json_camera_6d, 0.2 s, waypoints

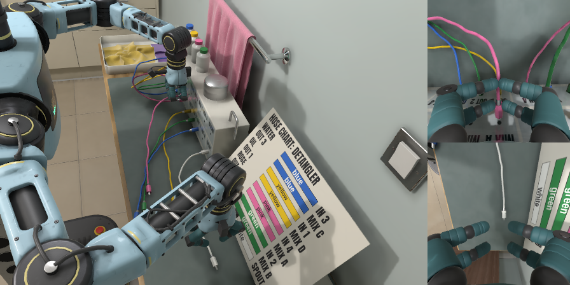R -7 219 752, -10 71 69, 94 -17 31, 24, tips 19 -20 109, 19 20 109, -19 20 109, -19 -20 109. L -134 -151 1129, -11 71 69, -28 -69 67, 0, tips 19 6 110, 19 -8 110, -19 -12 109, -19 12 108. Base. Camera 1590, 10 -71 -69
{"right": {"position": [-0.007, 0.219, 0.752], "rotation": [-0.339, -0.682, 0.648, 0.935, -0.168, 0.312], "gripper": 0.024, "thumb": [0.019, -0.020, 0.109], "index": [0.019, 0.020, 0.109], "middle": [-0.019, 0.020, 0.109], "ring": [-0.019, -0.020, 0.109]}, "left": {"position": [-0.134, -0.151, 1.129], "rotation": [-0.954, 0.124, -0.272, -0.279, -0.690, 0.667], "gripper": 0.000, "thumb": [0.019, 0.006, 0.110], "index": [0.019, -0.008, 0.110], "middle": [-0.019, -0.012, 0.109], "ring": [-0.019, 0.012, 0.108]}, "base": [0.000, 0.000, 0.000]}

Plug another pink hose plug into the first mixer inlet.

{"right": {"position": [-0.007, 0.219, 0.752], "rotation": [-0.339, -0.681, 0.649, 0.935, -0.168, 0.312], "gripper": 0.024, "thumb": [0.019, -0.020, 0.109], "index": [0.019, 0.021, 0.109], "middle": [-0.019, 0.021, 0.109], "ring": [-0.019, -0.021, 0.109]}, "left": {"position": [-0.128, -0.152, 1.131], "rotation": [-0.954, 0.125, -0.271, -0.280, -0.690, 0.667], "gripper": 0.000, "thumb": [0.019, 0.000, 0.106], "index": [0.019, 0.001, 0.104], "middle": [-0.019, -0.005, 0.105], "ring": [-0.019, 0.006, 0.105]}, "base": [0.000, 0.000, 0.000]}
